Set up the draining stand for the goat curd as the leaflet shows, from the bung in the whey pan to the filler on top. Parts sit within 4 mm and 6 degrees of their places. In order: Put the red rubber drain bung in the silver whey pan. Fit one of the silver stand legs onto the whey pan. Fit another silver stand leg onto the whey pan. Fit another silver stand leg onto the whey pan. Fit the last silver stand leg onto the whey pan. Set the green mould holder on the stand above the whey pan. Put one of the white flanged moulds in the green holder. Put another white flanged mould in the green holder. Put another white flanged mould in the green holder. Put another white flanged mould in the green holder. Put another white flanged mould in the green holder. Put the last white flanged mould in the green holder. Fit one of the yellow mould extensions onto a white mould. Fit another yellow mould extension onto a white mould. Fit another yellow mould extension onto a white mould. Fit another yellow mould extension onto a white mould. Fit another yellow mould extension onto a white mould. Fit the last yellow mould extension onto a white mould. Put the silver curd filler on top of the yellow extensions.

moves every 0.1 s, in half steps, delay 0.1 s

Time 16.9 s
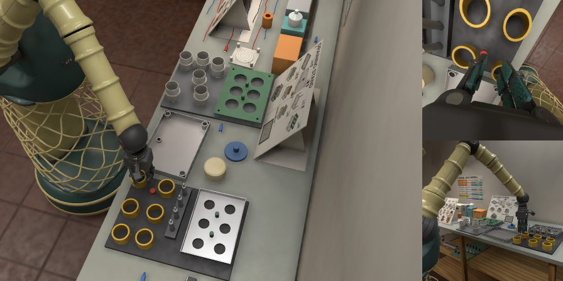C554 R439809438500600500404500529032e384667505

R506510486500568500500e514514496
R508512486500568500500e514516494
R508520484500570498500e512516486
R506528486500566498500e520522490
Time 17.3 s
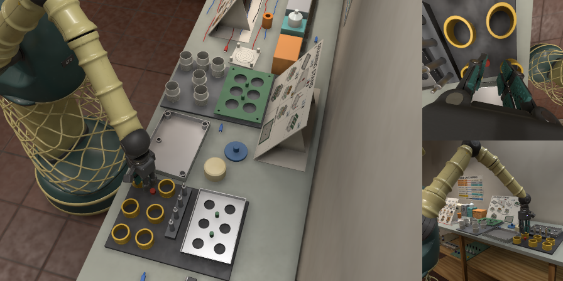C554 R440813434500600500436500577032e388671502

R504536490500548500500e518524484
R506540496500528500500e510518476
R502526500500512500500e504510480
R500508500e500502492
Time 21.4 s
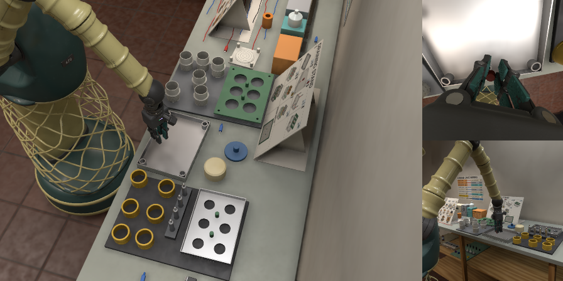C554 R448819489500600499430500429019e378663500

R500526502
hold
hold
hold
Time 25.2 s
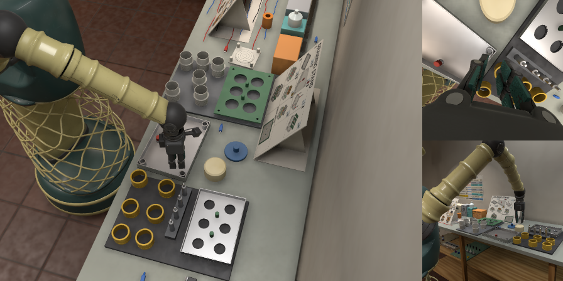C554 R468800448499600500505500400028e369677461

R529494438500464498500
R525502444498468500500
R517518466498480500500e508536474
R508530486e508526482
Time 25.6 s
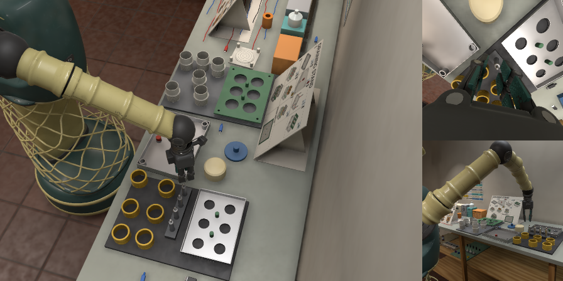C554 R474799434500600500531500405028e369685452

R502524498500498498500e506512492
hold
hold
hold
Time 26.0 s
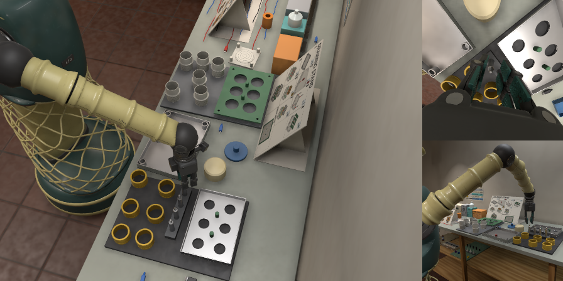C554 R476803432500600500535500406028e371689450

R500520500
R500540500
R500550502
R500546502
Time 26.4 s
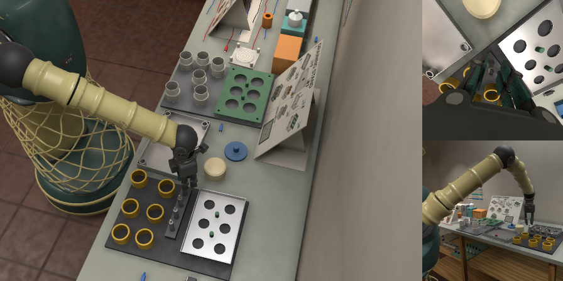C554 R476809432500600500535500406028e373692449

R500532500
R500516500
R500506502
R500502502
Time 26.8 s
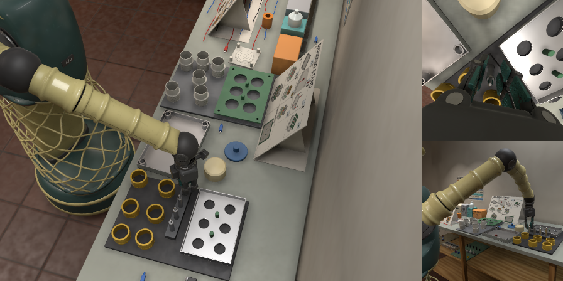C554 R476815432500600500535500406028e374694449

hold
R500500500500500500472
hold
hold
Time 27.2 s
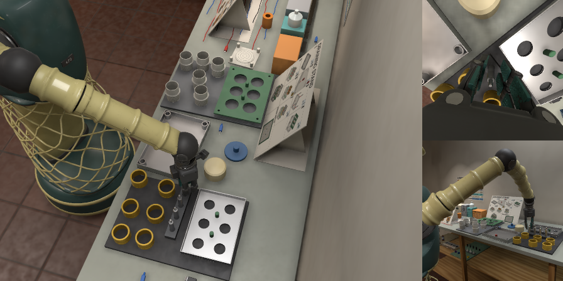C554 R476815432500600500535500406028e374694449

hold
hold
hold
R502472502
R502446506
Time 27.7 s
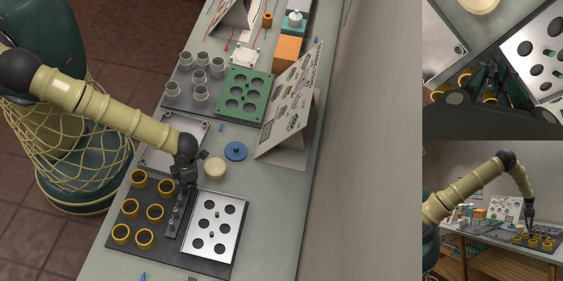C554 R476815432500600500535500406015e374694449

R493440532500506500500
R485450562500514500500e483450532
R481462588500520502500e489446546
R480472604500524502500e495444556
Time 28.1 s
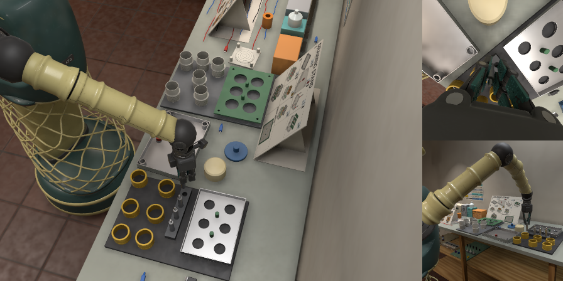C554 R474804439501600500530500405015e371686453

R476480610500524500500
R476484612500524500500
R476490610502526502500
R478494610502526502500
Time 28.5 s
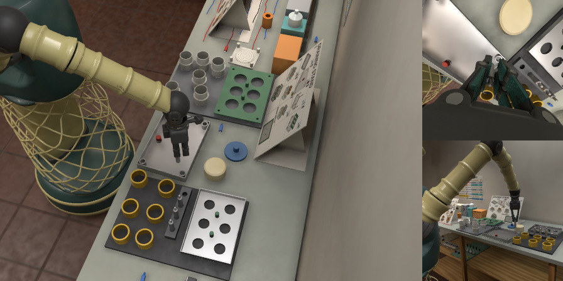C554 R469800462501600499513499401015e370673467

R478498610502526500500
R476502612500524500500
R474506612500524500500
R476508610502526500500e509474574
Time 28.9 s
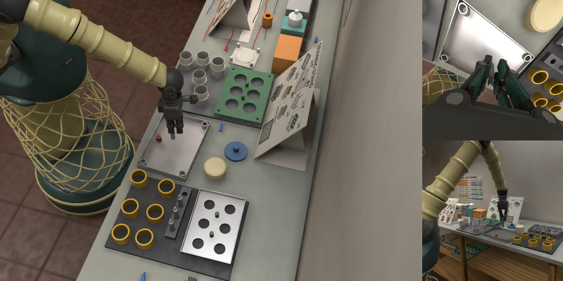C554 R464799486501600499493499400015e371664484

R478510608502526500500e509480572
R478514604502524502500
R480522594502520502500
R483526578502516500500
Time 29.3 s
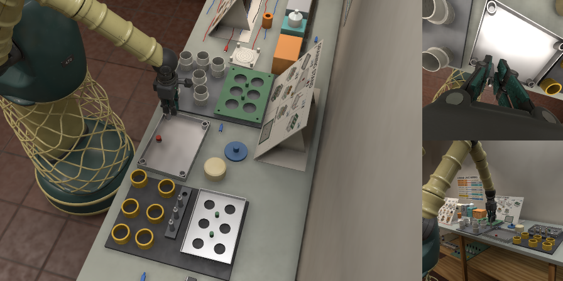C554 R458802509500600499474499403015e373659502

R493534546500510500500
R496536520500504500500
R500524506502502500500
R500508500
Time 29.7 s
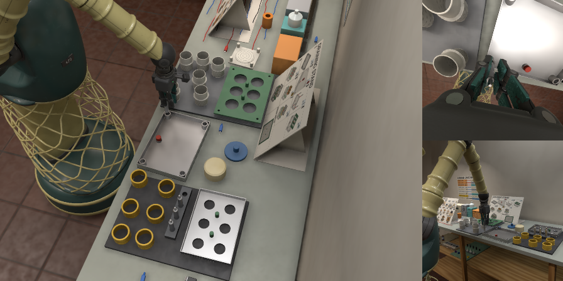C554 R456809520500600499467499406015e378660512

hold
hold
R504500500
R504504498
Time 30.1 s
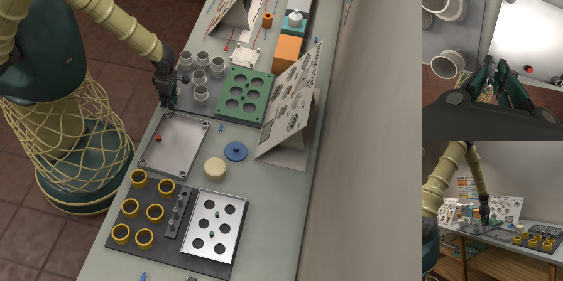C554 R456810520500600500466500406015e378661511

R502510498
R500514500
R498522500
R498528500
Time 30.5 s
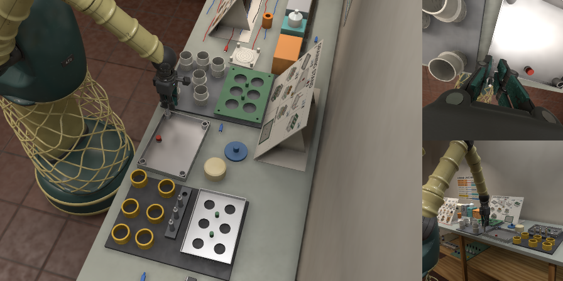C554 R456812520500600500466500406015e380662511

R498526500
R500520500
R500514500
hold
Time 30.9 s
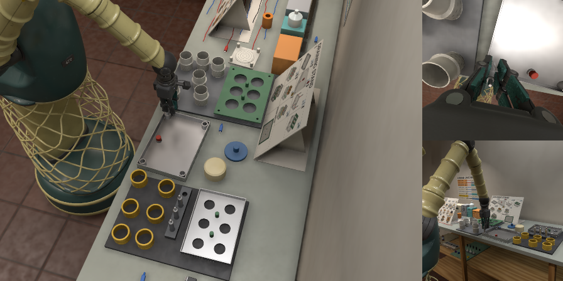C554 R456817520500600500466500406015e383664511

R500502500
R500496500
hold
hold
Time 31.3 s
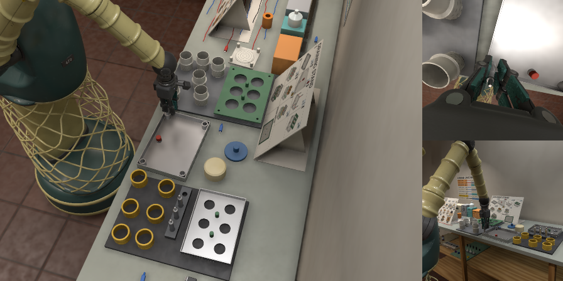C554 R456817520500600500466500406015e383664511

R500496500500500500514
R500496500500500500512
hold
R500498500
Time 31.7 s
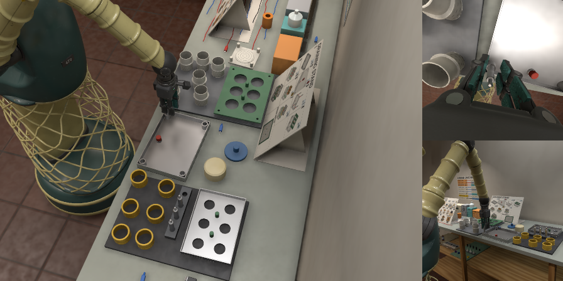C554 R456817520500600500466500406027e383664511

hold
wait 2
R498470500
R500438496500498500500
R502418478500494500500
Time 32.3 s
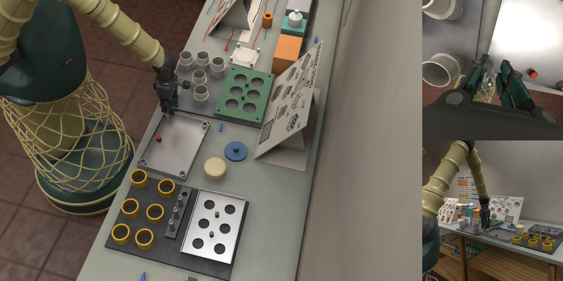C554 R456812520500600500466500406027e378661511

R505418454500490500504
R513430426500486500500
R514448406500482500500e465498421
R516466394500480500497e475512412
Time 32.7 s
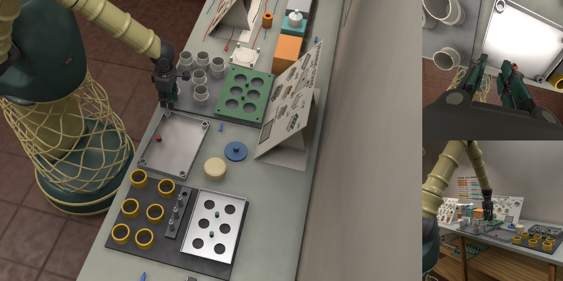C554 R458796508501600500475500403031e369657498

R516478390500478502500e483520416
R518486390498478502500e487524420
R520488390498478500500e489528424
R520494390500478500500
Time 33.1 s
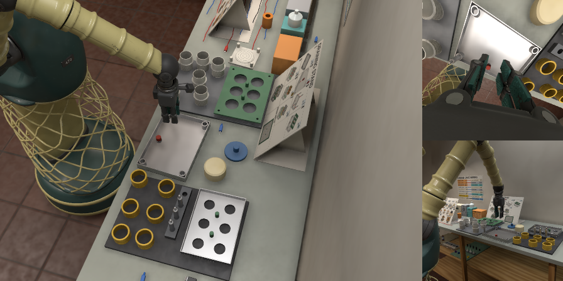C554 R461791487500600500489500401028e366660484

R520498388500476500500
R518504388498476498500
R514510388498478498500
R512514390498478500500
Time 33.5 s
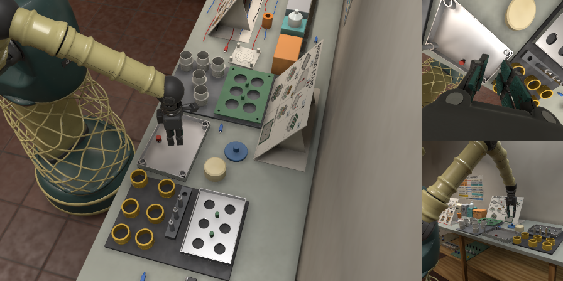C554 R466791463500600501506501400028e364669468

R514516390498478500500
R516518392498478500500
R518518396500478500500
R518522406500480498500e505558446
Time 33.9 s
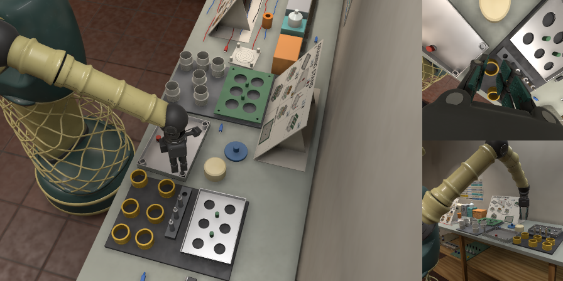C554 R469794439499600500523500403028e365679455

R517528420498484498500e507552456
R509536450498490498500
R506536480
R502522498
